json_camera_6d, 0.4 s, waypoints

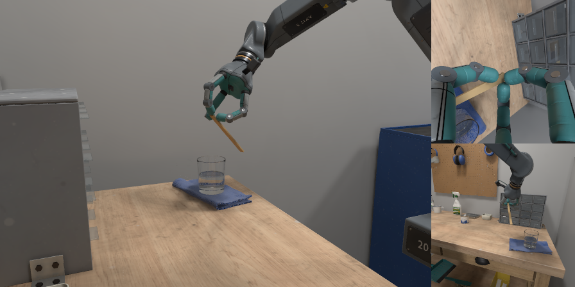R -8 -59 806, -48 79 -38, -88 -40 26, 10, tips 0 -15 132, 9 5 132, -11 7 132. Camera 339, -1 -98 -20
{"arm": {"position": [-0.008, -0.059, 0.806], "rotation": [-0.054, -0.456, -0.888, -0.877, -0.405, 0.261], "gripper": 0.010, "thumb": [0.000, -0.015, 0.132], "index": [0.009, 0.005, 0.132], "middle": [-0.011, 0.007, 0.132]}}

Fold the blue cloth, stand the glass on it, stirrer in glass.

{"arm": {"position": [-0.053, -0.083, 0.890], "rotation": [0.081, -0.596, -0.799, -0.839, -0.474, 0.269], "gripper": 0.000, "thumb": [0.000, -0.012, 0.131], "index": [0.007, 0.005, 0.131], "middle": [-0.008, 0.003, 0.129]}}
